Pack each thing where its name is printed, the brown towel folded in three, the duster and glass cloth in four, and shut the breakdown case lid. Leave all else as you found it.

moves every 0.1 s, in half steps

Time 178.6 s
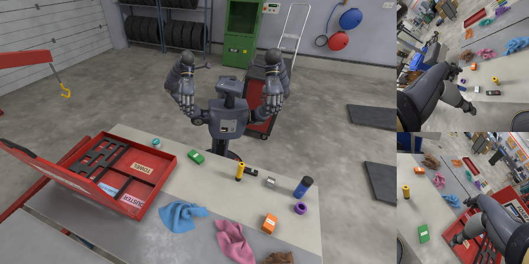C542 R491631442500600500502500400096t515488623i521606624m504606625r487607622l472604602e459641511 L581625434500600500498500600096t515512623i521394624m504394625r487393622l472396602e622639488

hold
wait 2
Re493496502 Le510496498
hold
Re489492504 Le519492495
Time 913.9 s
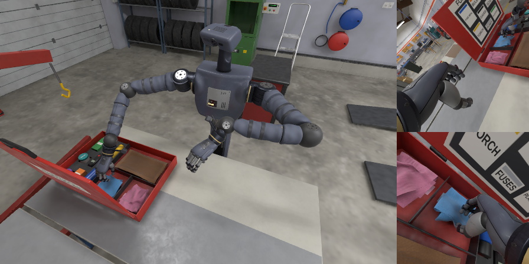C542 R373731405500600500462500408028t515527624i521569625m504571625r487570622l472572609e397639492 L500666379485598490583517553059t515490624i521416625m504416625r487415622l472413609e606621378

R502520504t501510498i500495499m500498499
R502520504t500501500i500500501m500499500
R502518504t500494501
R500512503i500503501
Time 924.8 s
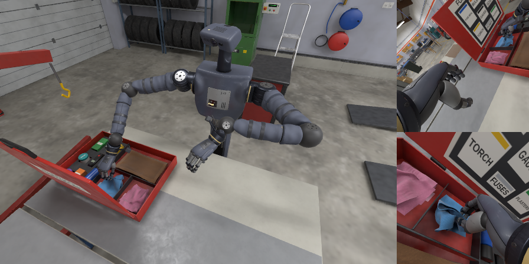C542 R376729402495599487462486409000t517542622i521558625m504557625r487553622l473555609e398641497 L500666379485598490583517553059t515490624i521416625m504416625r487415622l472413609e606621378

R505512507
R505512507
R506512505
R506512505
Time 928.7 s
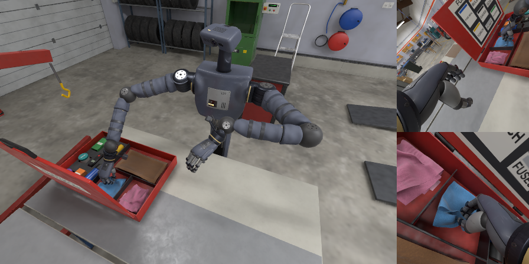C542 R375739403503600507462507408001t517542622i521558625m504558625r487554622l472556609e398642485 L500666379485598490583517553059t515490624i521416625m504416625r487415622l472413609e606621378

R502500507t498488502i500506500m500506500r500511500l500509500
R502500507i500505501m500505501r500508500l500507500
R502500507t499487502i500508501m500508501r500508500l500508500
R504498508t500494501m500504501r500504500l500505500
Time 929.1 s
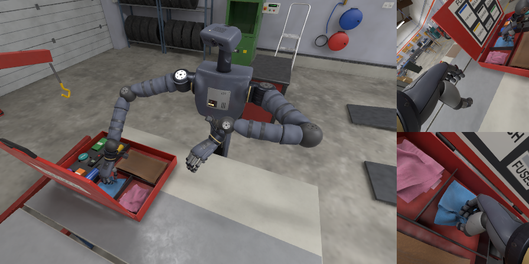C542 R376739405503600507462507408021t515528624i521565625m504565625r487566622l472567609e398642486 L500666379485598490583518553059t515490624i521416625m504416625r487415622l472413609e606621378

R504500508t500492500i500510500m501509500r500507500l500508500
R502500507t500498500i500506500m501505500r500502500l500503500
R502500507t500494500i500507500m501510500r500506500l500507500
R503500505i500505500m500508500
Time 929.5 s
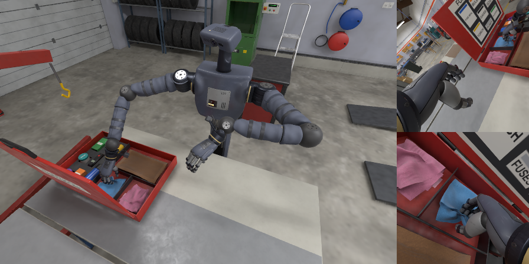C542 R376739406503600507462507408033t515524625i521572625m505572625r487570622l472572609e398641488 L500666379485598490583517553059t515490624i521416625m504416625r487415622l472413609e606621378

Rm500507500
hold
Rm500501500
hold
Ri500498500m499498500l500499500
R500498497t500501500i500497500m500496501
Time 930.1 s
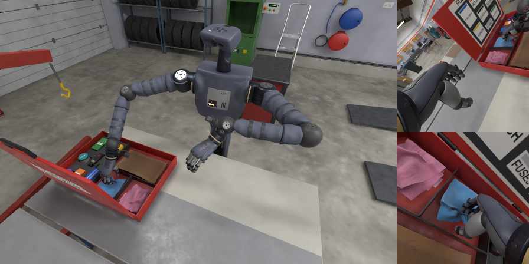C542 R376739407503600507462508408041t515520625i521575625m504577625r487574622l472576609e398641488 L500666379485598490583517553059t515490624i521416625m504416625r487415622l472413609e606621378

R500496497t500502500i500496500r500498500l500498500
R501494496503502500500i500499500m500501500r500497500l500497500
R502494494t501507499i500497499m500499499r500495500l500495500
R501496493t500503500i500497500m500496500r500498500l500498500
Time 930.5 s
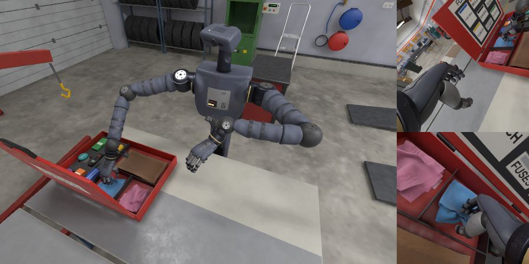C542 R376738406503600508461509408036t515522625i521572625m504575625r487571622l472573609e398641488 L500666379485598490583517553059t515490624i521416625m504416625r487415622l472413609e606621378

R499498494t500503499i500498500m500498500r500497500l501497500
R499498494t500508498i500495499m500497499r500497500l501497500
R498500493t500503500i500496500m500495500r500495500l500495500
R498500493
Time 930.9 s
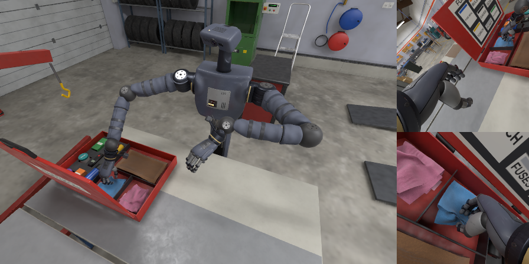C542 R376738404503600508461509408023t515530623i521566625m504570625r487566622l473568609e398641486 L500666379485598490583517553059t515490624i521416625m504416625r487415622l472413609e606621378

R499500494t500500502i500498501m500496501r500496500l500496500
R498500496t500502500i500496500m500495500
R498500496t500501500i500499500m500499500r500497500l500497500
Rt500507498i500496499m500497499r500496500l500496500
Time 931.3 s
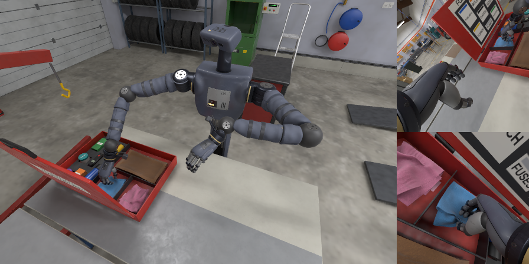C542 R376738403503600508461509408018t515531624i521563625m504564625r487562622l472564609e398642485 L500666379485598490583517553059t515490624i521416625m504416625r487415622l472413609e606621378

Rt500501500i500499500m500497500r500500499l500501500
Rt500505498i500497499m500498499r500498500l500498500
Rt501511497i500494499m500497499r500498500l500498500
Rt500500501i500500501m499500500r500497500l500496500
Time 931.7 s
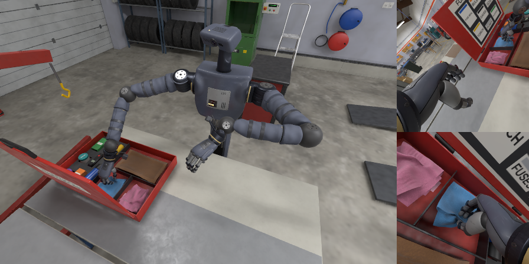C542 R376738403503600508461509408009t515537622i521560624m504562624r487560622l472562609e398642485 L500666379485598490583517553059t515490624i521416625m504416625r487415622l472413609e606621378

Rt500496502i500501501m500499501r500502500l500502500
R501500498t500498501i499500500r500498500l500498500
Rt500499501i500499500m500498500r500501500l500501500
Rt500504499i500498499m500499499r500496500l500496500
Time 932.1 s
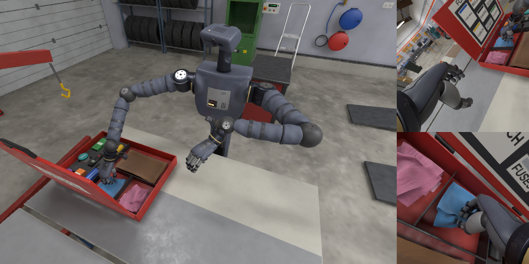C542 R376738403503600508461509408009t515536624i521559625m504560625r487559621l472560609e398642485 L500666379485598490583517553059t515490624i521416625m504416625r487415622l472413609e606621378

Rt501510497i500495499m500498499
R498500499t501516494i500491497m500496498r500496500l500497500
R500500497t499497501i500500501m500498501r500501500l501501500
R501500498500498500500t500499500i500501500m500500501r500499500l501499500
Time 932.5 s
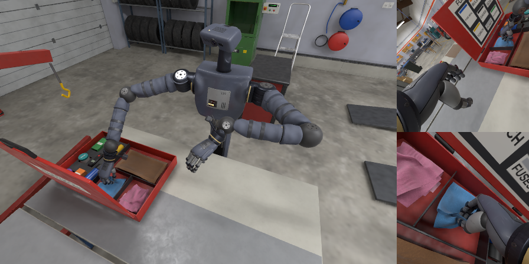C542 R376738403503600508461509408003t515539623i521557625m504558625r487556622l472558610e398642485 L500666379485598490583517553059t515490624i521416625m504416625r487415622l472413609e606621378

R500500500t500506498i500497499m500499500
Rt501514495i500493497m500497498r500498500l500498500
hold
Rt501512496
Ri499493498
R500500497
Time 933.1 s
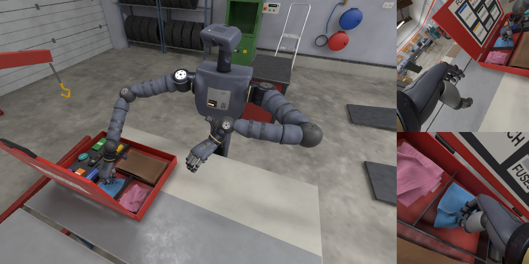C542 R376738403503600508462509408001t516542623i521557625m504559625r487555622l473556610e398642485 L500666379485598490583517553059t515490624i521416625m504416625r487415622l472413609e606621378

hold
Rt501512495i500492497r500498500l500499500
Rm500496499
R500500500
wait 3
R500498500
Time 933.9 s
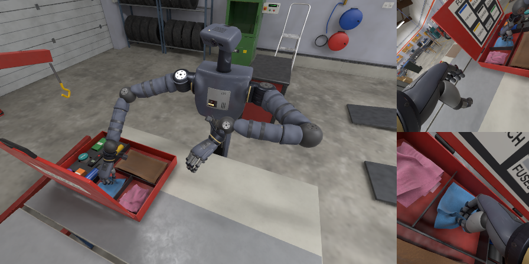C542 R376738402503600508462509408001t516541623i521557625m504558625r487554622l473555610e399642484 L500666379485598490583517553059t515490624i521416625m504416625r487415622l472413609e606621378

R500494500
R500490500
R500488500
R500486500
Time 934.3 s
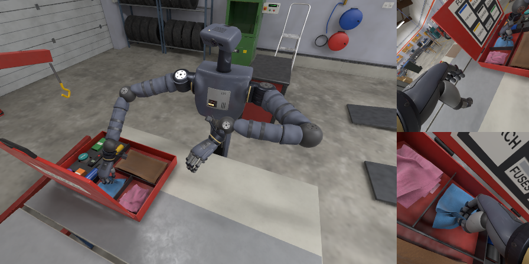C542 R376736402503600508462509408001t516541623i521557625m504558625r487554622l473555610e398641485 L500666379485598490583517553059t515490624i521416625m504416625r487415622l472413609e606621378

R500484500498500499500
R499482502497500500500
R500480503494500501500
R500480503493500502500e496484512
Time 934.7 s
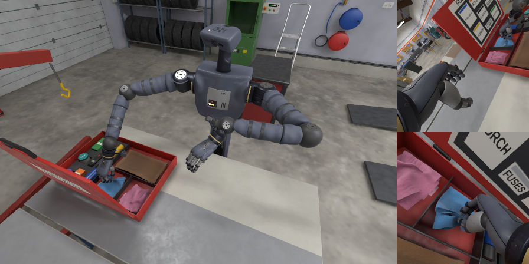C542 R375732402503600506462506408001t516541623i521557625m504558625r487554622l473555610e398640488 L500666379485598490583517553059t515490624i521416625m504416625r487415622l472413609e606621378

R499480502495500503500
R500478500495500503500
R502480501494502501500
R499484502494502501500
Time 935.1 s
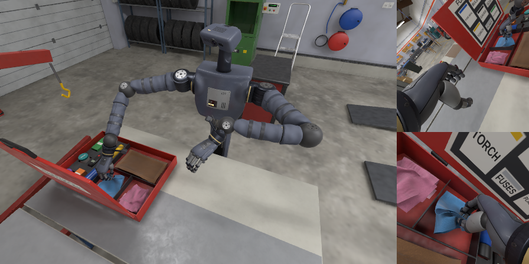C542 R375728402501600501461501408001t516541623i521557625m504558625r487554622l473555610e397637491 L500666379485598490583517553059t515490624i521416625m504416625r487415622l472413609e606621378

R499488502
hold
hold
hold
hold
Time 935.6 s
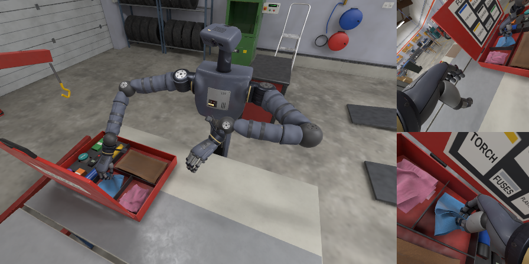C542 R375727402501600500461500408001t516541623i521557625m504558625r487554622l473555610e397636492 L500666379485598490583517553059t515490624i521416625m504416625r487415622l472413609e606621378

R500496500
R501492498 L503500500
R500486497 L504500498502498501500
R498480496 L507500498503498503500
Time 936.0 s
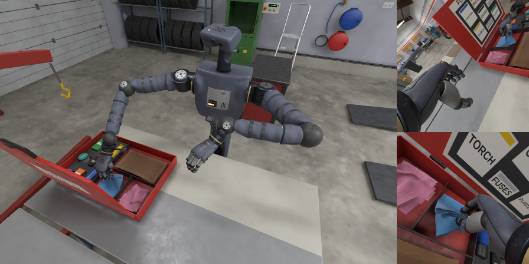C542 R375724402500600500461500408001t516541623i521557625m504558625r487554622l473555610e397636492 L500666378485598491583518554059t515490624i521416625m504416625r487415622l472413609e607621378

R498474493 L509502495503498503500
R498468493500498500500 L512502494505496504500t500499500i500501500m500501500r500501500l500501500
R499460492 L513502493503494505500
R498458493 L515502491503494505500t500498500m500500501l500501500
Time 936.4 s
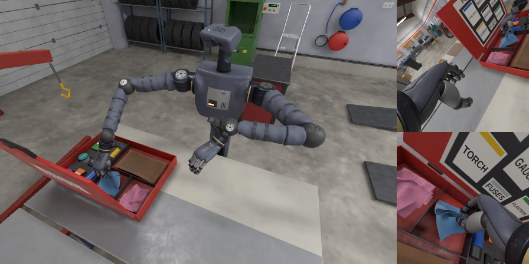C542 R375717400501600500462500408001t516541623i521557625m504558625r487554622l473555610e397634493 L503667377482598493580519557058t515490624i521417625m504417625r487416622l472414609e610623379

R496456492499500502500 L518502491506494505500t500499500m500501500r500501500
R498454490 L519502489508494506500t500499500i500501500r500502500l500501500
R503454493 L522502489508492509500
R506450492 L523502488508492509500t500499500l500502500
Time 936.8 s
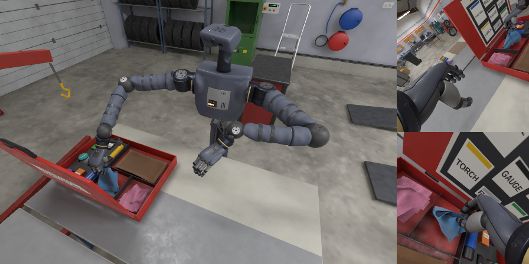C542 R374707399500600499462499408001t516541623i521557625m504558625r487554622l473555610e396632495 L507667375477597498576520562056t515489624i521418625m504417625r487418622l472415609e616625381

R508448493 L523502488508492509500t500494500i500503500m500501500
R512446494 L524504489509492508500t500498500i500502500m500502500r500501500
R517444495 L524504489509492508500t500493500i500504500m500502500
R517442495 L523504488507492508500t500501500i500501500m500502500r500502500l500501500
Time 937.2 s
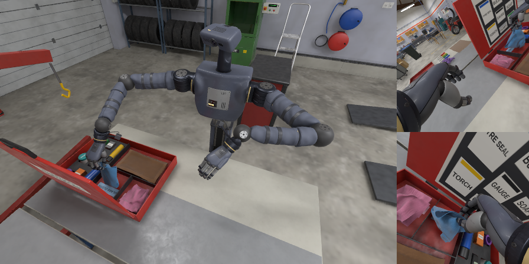C542 R377695397500600499462499408001t516541623i521557625m504558625r487554622l473555610e396629497 L512668372471596502571520568048t515484624i521421625m504419625r487419622l472417609e623627384

R518442497 L523504488507492508500t500501500
R522444495 L524504489509490508500t500501500m499500500r500502500l500502500
R526450493 L523502488509490508500i500501500m500501500
R532456492 L524504486508492509500t501500500i500500501m501500500r500502500e526498519
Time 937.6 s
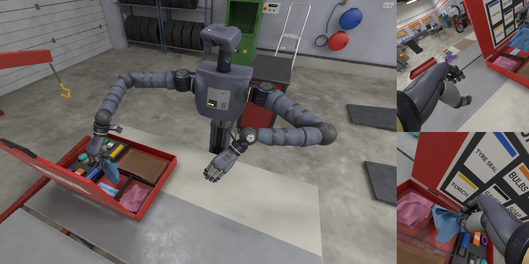C542 R382684396500600499462499408001t516541623i521557625m504558625r487554622l473555610e396627499 L516669370465594506565519574049t515485624i521421625m504420625r487421622l472419609e629629388

R540466489 L524504486508492509500t500495500i500503500m500502500l500501500
R547474484500498500500 L523504488508492509500t500499500i500502500m500502500l500501500
R555486480 L520506488508490509500t500494500i500504500
R562492478500498500500 L518506487509490508500t500501500i500501500m500502500r500501500l500501500
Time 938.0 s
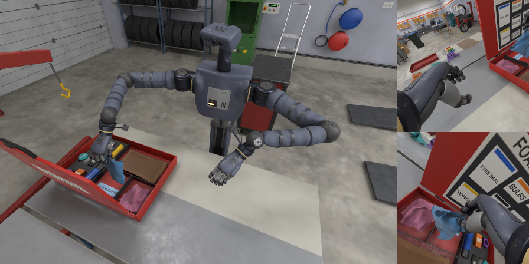C542 R393679392500600499463499407001t516541623i521557625m504558625r487554622l473555610e396626496 L521670367458590509558519579043t515481624i521424625m504422625r487422622l472420609e635629392

R564498478 L517506488511492509500t500501500
R566500476501498498500e499496466 L516506487510490510500t500502500r500501500l500501500
R567500477501498498500e502496463 L513506487510490510500r500501500
R567498477500498500500e503500461 L513508487510490510500t500499500i500501500r500501500l500501500
